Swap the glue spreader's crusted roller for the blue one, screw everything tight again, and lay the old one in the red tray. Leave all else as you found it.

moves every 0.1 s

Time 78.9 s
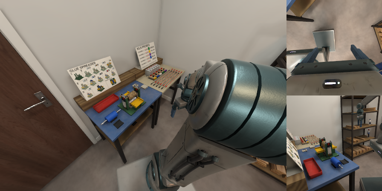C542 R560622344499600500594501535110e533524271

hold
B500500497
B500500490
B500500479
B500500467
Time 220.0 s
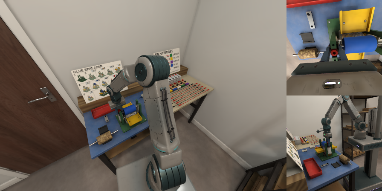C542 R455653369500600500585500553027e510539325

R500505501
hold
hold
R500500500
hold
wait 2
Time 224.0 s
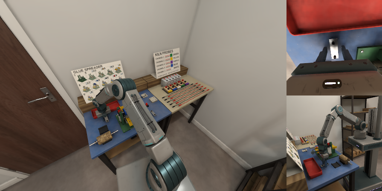C542 R419687376500600500585500553047e479572343

R500500500500500500460
R500500500500500500460
R500500499500500500473
hold
hold
hold
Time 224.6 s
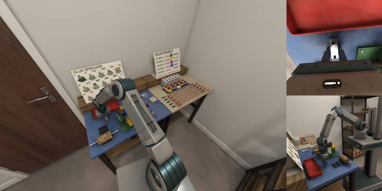C542 R419687375500600500585500553024e479572343

R500487500
R501473500
R507457499
R514447497
R519440497
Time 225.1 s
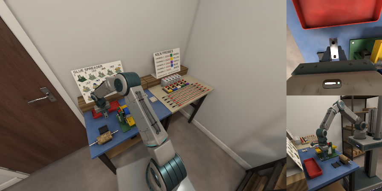C542 R423667375500600500585500553024e485562338

R521439496
R524440495e530466480
R528443494e531468479
R539456493e534469476
R549471491
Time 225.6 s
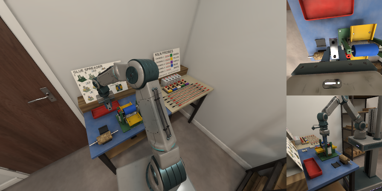C542 R439640372499600500585500553024e501543327

R551487490
R545498491
R529509494
R514513497
R505509500
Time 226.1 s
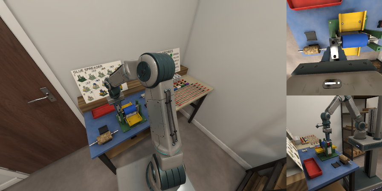C542 R455642369500600500585500553024e512536319

R502503500
hold
hold
R499502500
R500506500
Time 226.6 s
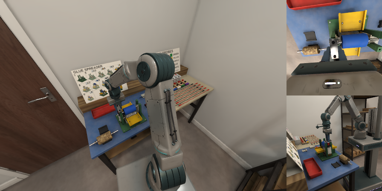C542 R455643369500600500585500553024e512536320

R500508500
R500506500
R500503499
R500501499
hold
hold
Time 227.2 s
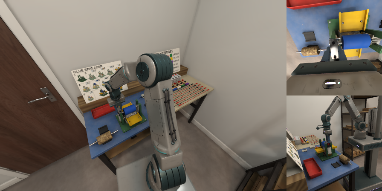C542 R455645369500600500585500553024e511537321

R500500500500499500514
R500500500500499500510
hold
hold
R500498500
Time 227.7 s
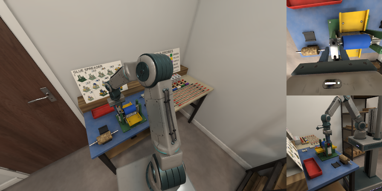C542 R455645369500600500584500554034e511537321

R500487500
R500477500500497500500
R499481502500479500500
R499493504500460499500
R498500505500449499500
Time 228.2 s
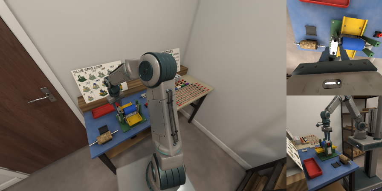C542 R455638370500600500565500576034e513536320

R497500505500445499482e511507515
R497500504500443500500e512509517
R497501505500443500500e512509517
R497501505500444500500e511510516
R497501505501444499500e511511517
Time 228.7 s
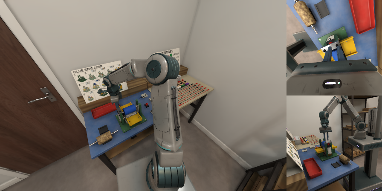C542 R453638372500600500468500595016e519540328

R498501505501443499500
R497501505500443500500
R497503504500444500500
R498505503500445499500
R499507502500451499500
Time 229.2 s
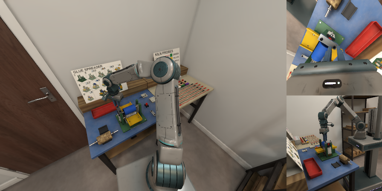C542 R452640374500600500402500520016e525547338

R500508501500461500500
R500506500500477500500
hold
hold
hold
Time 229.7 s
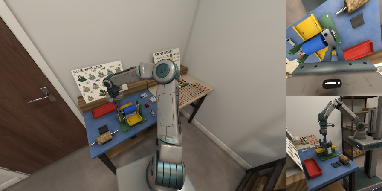C542 R452642374500600500402500482016e527551342

R501500500500500500484
hold
hold
hold
R500500500500504500500
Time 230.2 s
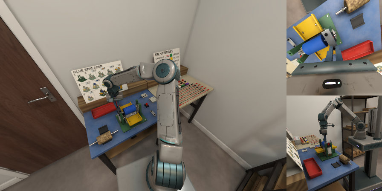C542 R452642374500600500402500482008e527551342

R500501500500525500500
R500501500500548501500e490490489
R500502500500559501500
R500502500500560501500
R499503500500560500500
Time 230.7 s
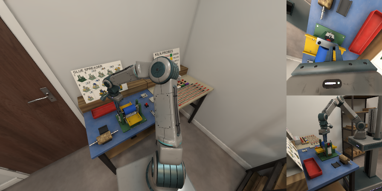C542 R452642375500600500419500559008e521546336

R499503500500561500500
R499503500500561501500
R499503500500561501500
R499503501500561501500e488495491
R499503501500561501500
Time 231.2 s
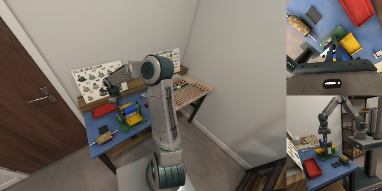C542 R452642374500600500518500598008e514541328

R499503501500560501500
R499503501500560501500
R499503501500561501500
R499503502500561501500
R499503502500561501500
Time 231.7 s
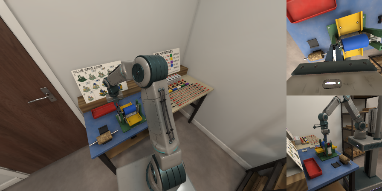C542 R452642374500600500596500527008e507539322

R500503502500561501500
R500503502500561501500
R500503502500561500500
R500503502500561500500e490500494
R501503501501561500500
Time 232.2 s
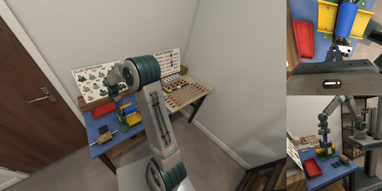C542 R452642374500600499566500424008e501538318

R501503501501561500500
R501503501500560500500
R501504501500560500500
R501504501500557500500
R501503500500536500500
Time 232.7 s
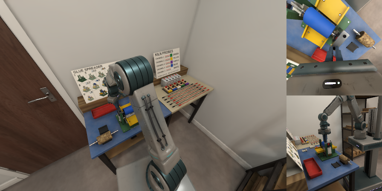C542 R451642375500600500462500407008e495538313

R501503500500513500500
R501503500500502500500
hold
R500500500500500500500
hold
hold
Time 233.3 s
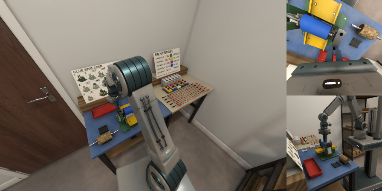C542 R451642374499600500451500413008e495537312

hold
R501502500500474499514
R501503500500449499508
R501503500500440499500
R500501500500440499500
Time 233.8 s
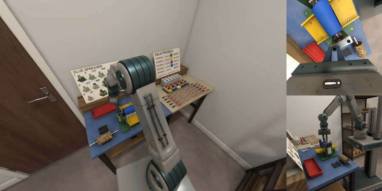C542 R452643374500600500518500402016e497538315

R500500500500439499500
R500499500500439500500
R500499500499439500500
R501500500500439499500
R500501500500440499500e513502511
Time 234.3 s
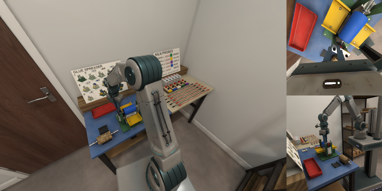C542 R452643374500600500597500475016e502538319

R500500500500440499500
R501499501500439500500
R500500500500439500500
R500500500500439499500
R500500500500439499500
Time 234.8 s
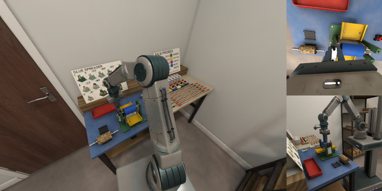C542 R452643374500600500565500576016e509539324

R500500500500440499500
R500500500500440499500e515506513
R500500500500439499500
R500500501500439500500
R500500500500440500500
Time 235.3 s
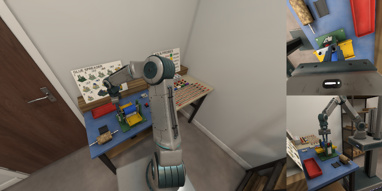C542 R452643374500600500459500591016e516542331

R500500500500440499500
R500500500500439499500
R500500500500439499500e517513517
R500500500500440500500
R500500500500448500484
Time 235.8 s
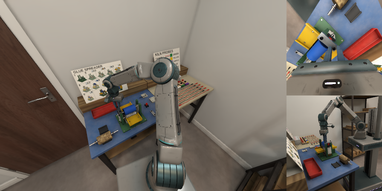C542 R452643374500600500400500505016e524548339

R500500500500489500500
R500500499500534500500
R500501499500557500500
R500501499500561501500
R499501500500561501500
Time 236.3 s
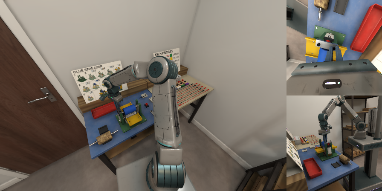C542 R452643374500600500426500567008e520545335

R499501500500561501500
R499501500500561501500e487493488
R499501500500561501500
R499500500500561501500
R499500501500561501500
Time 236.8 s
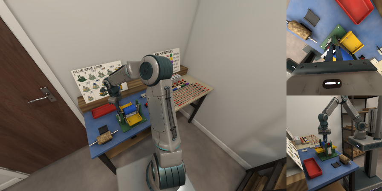C542 R452643374500600500529500596008e513541328

R499500501500560501500
R499500501500560501500
R499500501500561501500
R499500501500561501500
R499500502500561501500
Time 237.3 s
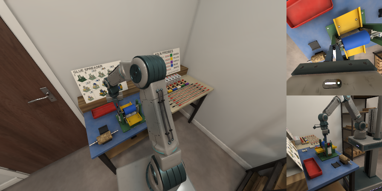C542 R452643374500600500599500516008e506538322

R499500502500561500500
R500500502501561500500e491499493
R500500502501561501500
R500500502501560501500
R501501501500560500500
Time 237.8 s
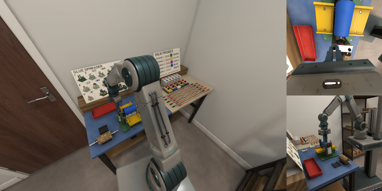C542 R451643374500600500557500418008e501538317

R501501501500561500500
R501501501501561500500
R501501501501561500500
R501501500500557500500
R501501500500536500500
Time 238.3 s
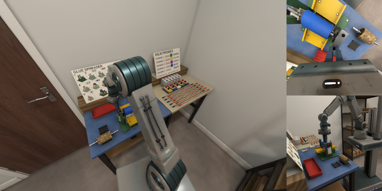C542 R451643374500600500456500410008e494538313

R501500500500513500500
hold
hold
R501500500500475500514
R501500500500450499508
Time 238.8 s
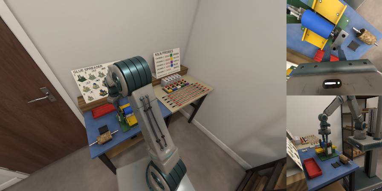C542 R452643374500600500474500403022e495538313

R501500500500440499500
R500500500500439500500
R500500500500439500500e514500510
R500500500500439499500
R500500500500439499500
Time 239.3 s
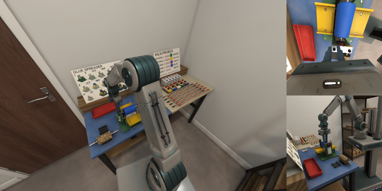C542 R452643374500600500576500435016e500538317

R499500500500439500500
R500499500500439500500
R500499500500440499500
R500500500500440499500
R500500500500439499500e514503512
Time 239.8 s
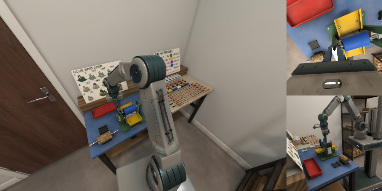C542 R452643374500600500592500540016e506538322

R501500500500439500500
R500500500500440500500
R500500500500440499500
R500500500500439499500
R500500501500439499500
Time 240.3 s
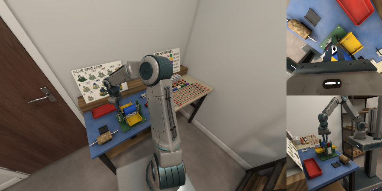C542 R452643374500600500503500600016e513541328

R500500501500439499500
R500500500500439499500e516509515
R500500500500440500500
R501500500500440500500
R500500499500439500500
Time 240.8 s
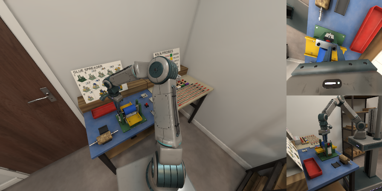C542 R452643374500600500411500546016e521545335

R500500500500439499500
R500500500500448499484
R500500500500489500500e504504504
R500500500500534501500
R500500500500557501500
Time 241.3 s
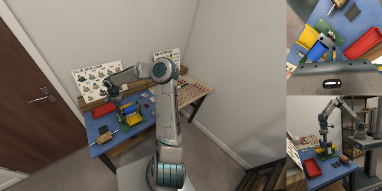C542 R452643375500600500404500528008e524548339

R500500500500561500500
R499500500500561500500
R499500500500561501500
R499500500500561501500
R499500500500560501500e488493489
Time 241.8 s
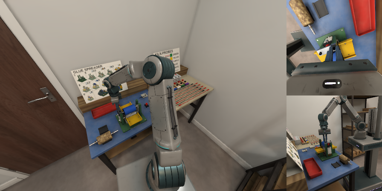C542 R452643374500600500484500599008e515542330

R499500500500560500500
R499500501500561501500
R499500501500561501500
R499500501501561501500
R499500501500561500500
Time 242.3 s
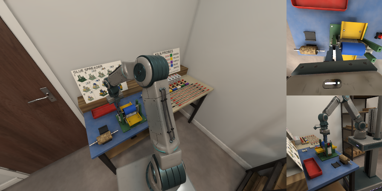C542 R452643374500600500582500557008e509539324

R499500501500560500500
R499500501500560501500
R500500502501561501500
R500500502501561500500e491499492
R500500501501561500500
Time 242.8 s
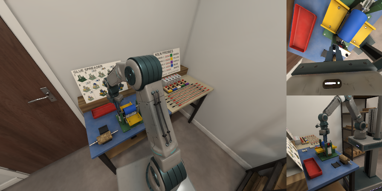C542 R452643374500600500587500450008e502538319

R500500501500561501500
R500500501500560501500
R501500501500560500500
R501500501501561500500
R501500501501561500500
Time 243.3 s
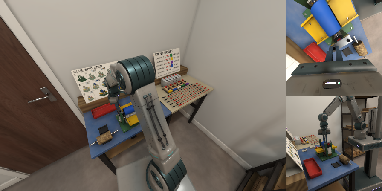C542 R452643374500600500493500400008e497538314

R501500500500557500500
R501500500500536500500
R501500500500513500500
hold
hold
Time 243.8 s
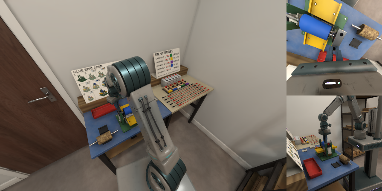C542 R452643374500600500451500413008e494538312

R501500500500475499514
R501500500500450499508
R501500500500439500500e514499510
R500500500500439500500
R500500500500439499500
